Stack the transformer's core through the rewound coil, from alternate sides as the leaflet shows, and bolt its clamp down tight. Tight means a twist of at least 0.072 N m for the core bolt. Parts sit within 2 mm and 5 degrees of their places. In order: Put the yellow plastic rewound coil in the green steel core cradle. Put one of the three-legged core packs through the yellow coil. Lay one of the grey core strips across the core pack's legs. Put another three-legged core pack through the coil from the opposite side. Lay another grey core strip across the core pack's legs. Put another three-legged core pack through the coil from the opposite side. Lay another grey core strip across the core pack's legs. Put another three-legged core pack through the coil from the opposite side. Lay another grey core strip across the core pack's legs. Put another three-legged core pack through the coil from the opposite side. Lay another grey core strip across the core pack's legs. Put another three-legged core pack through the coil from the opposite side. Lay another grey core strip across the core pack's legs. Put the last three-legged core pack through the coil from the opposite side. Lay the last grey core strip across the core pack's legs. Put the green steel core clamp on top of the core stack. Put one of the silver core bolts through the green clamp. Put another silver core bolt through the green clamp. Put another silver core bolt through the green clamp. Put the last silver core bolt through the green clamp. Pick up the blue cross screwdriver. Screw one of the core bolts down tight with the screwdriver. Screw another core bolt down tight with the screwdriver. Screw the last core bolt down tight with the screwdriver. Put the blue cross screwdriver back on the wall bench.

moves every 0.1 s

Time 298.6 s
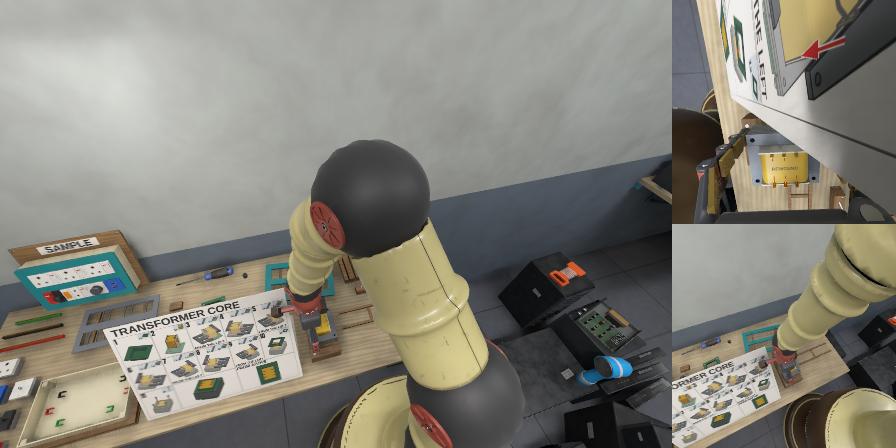C549 R483710329500600501474499597104e510545297

hold
hold
R501498499500500501495
R501497499
hold
R501498499500500500505
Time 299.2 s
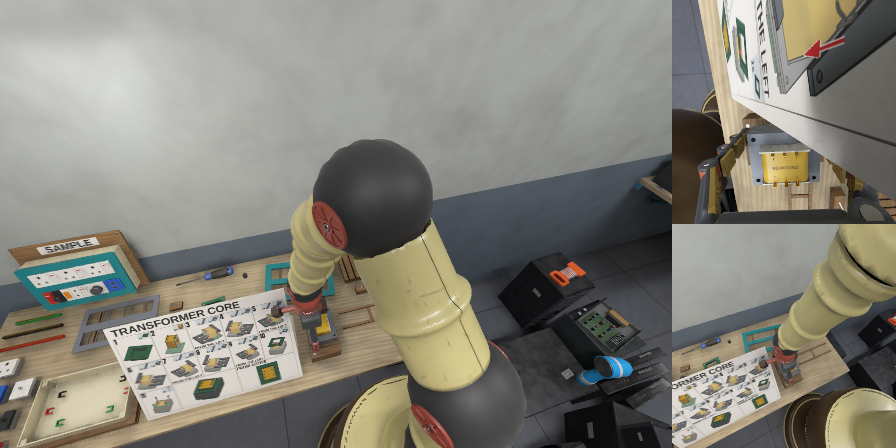C549 R483710329499600501474499597099e510544296

hold
hold
hold
hold
R501498500500500500491
hold
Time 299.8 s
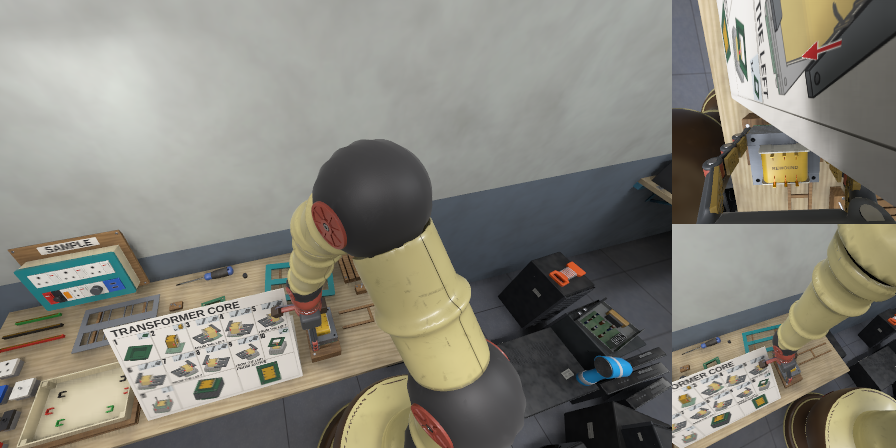C549 R483710329500600500474499597096e510544296

hold
hold
R502499499500500500492
hold
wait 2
R501499499500500500514
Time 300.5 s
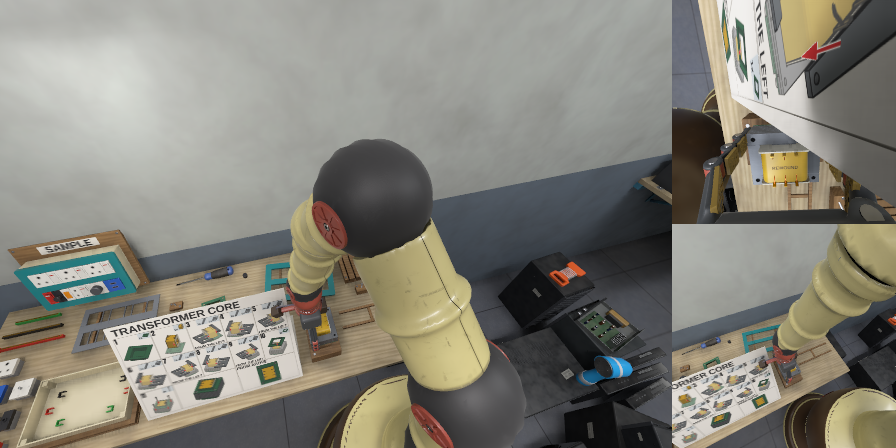C549 R483710329500600500474499597095e510544296

R501499499500500500506
hold
hold
hold
hold
R501497499
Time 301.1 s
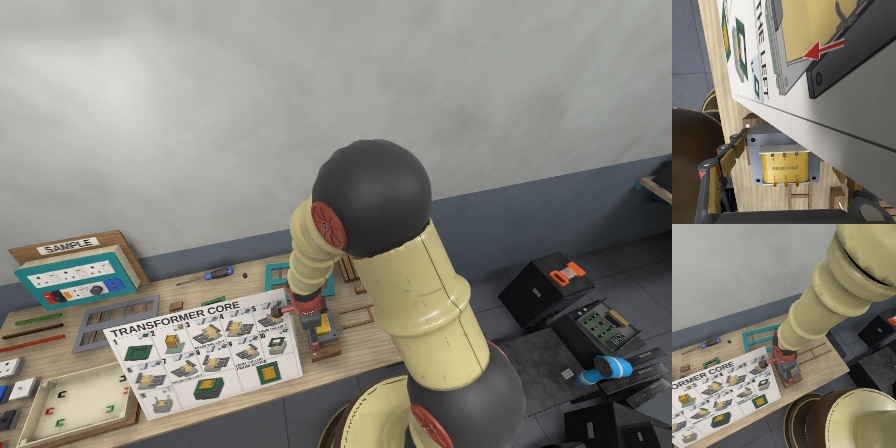C549 R483710329500600500474500597102e510545296

R501495500
R501494500
R501494499
R501495499
hold
